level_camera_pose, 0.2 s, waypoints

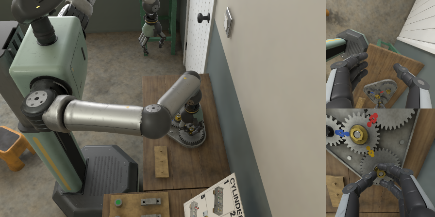R 118 1034 707, 6 100 1, 96 -6 26, 19, tips 0 -17 145, 23 2 142, 0 20 147, -23 3 143. L -59 901 1115, 0 100 0, 94 0 33, 60, tips 0 40 145, 23 -38 147, 0 -38 147, -23 -38 147. Base. Camera 1093, -1 78 62, 100 1 0
R529759427506600501596494526019t500500500i500500500m500500500r500500500 L485725529500600500594500533060t500500500i500500500m500500500r500500500 B500500500

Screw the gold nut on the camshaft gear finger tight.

R530759427506600502596493525028t500493500i500511502m500506500r500511502 L485725529500600500594500534059
